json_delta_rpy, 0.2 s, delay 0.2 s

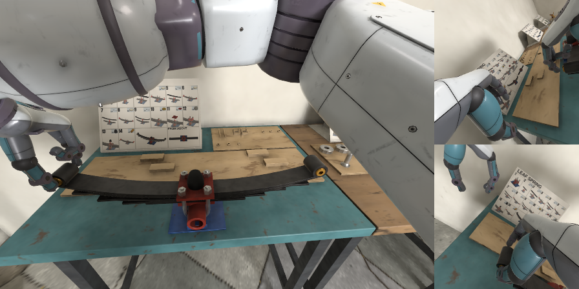R 582 312 152, 0 0 -100, 100 -2 0, 36, tips 21 19 153, 21 96 155, 8 54 93. L 711 493 185, 17 -20 -97, -63 73 -26, 57, tips 21 -19 153, 30 -97 155, 6 -96 155. Base. Head -4 31. Camera 271 -6 391, 85 -6 -52, -7 -100 0

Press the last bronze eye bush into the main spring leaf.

{"right": {"position": {"x": -1.3, "y": 0.1, "z": 7.2}}}
